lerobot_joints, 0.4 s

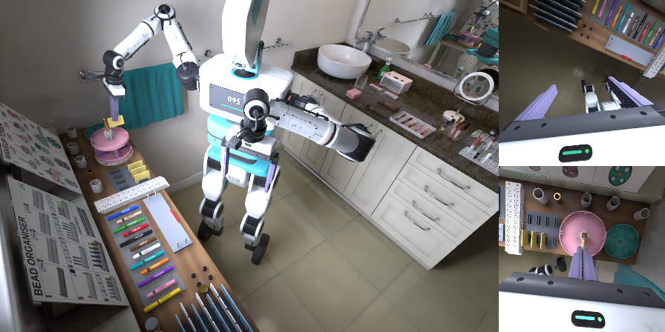R joints 53 138 -72 128 -78 57 23, 199 -549 200, 18 -10 -98, -50 -87 0, 2. L joints 109 40 -79 103 111 -108 68, 407 168 354, 0 0 -100, 0 -100 0, 128. Torso joints 402. Base. Camera 970 349 961, -70 -22 -68, -39 92 10
{"right_j1.pos": 53.0, "right_j2.pos": 138.3, "right_j3.pos": -71.7, "right_j4.pos": 128.5, "right_j5.pos": -77.7, "right_j6.pos": 56.7, "right_j7.pos": 23.3, "right_grip.pos": 1, "left_j1.pos": 109.4, "left_j2.pos": 39.8, "left_j3.pos": -79.5, "left_j4.pos": 103.5, "left_j5.pos": 110.8, "left_j6.pos": -108.1, "left_j7.pos": 68.5, "left_grip.pos": 100, "t1.pos": 401.5, "forward.pos": 0.0, "left.pos": 0.0, "turn_left.pos": 0.0}

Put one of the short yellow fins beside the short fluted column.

{"right_j1.pos": 52.6, "right_j2.pos": 137.8, "right_j3.pos": -73.0, "right_j4.pos": 128.8, "right_j5.pos": -79.3, "right_j6.pos": 55.2, "right_j7.pos": 24.2, "right_grip.pos": 0, "left_j1.pos": 109.4, "left_j2.pos": 39.8, "left_j3.pos": -79.5, "left_j4.pos": 103.5, "left_j5.pos": 110.8, "left_j6.pos": -108.1, "left_j7.pos": 68.5, "left_grip.pos": 100, "t1.pos": 401.5, "forward.pos": 0.2, "left.pos": 0.0, "turn_left.pos": 0.0}
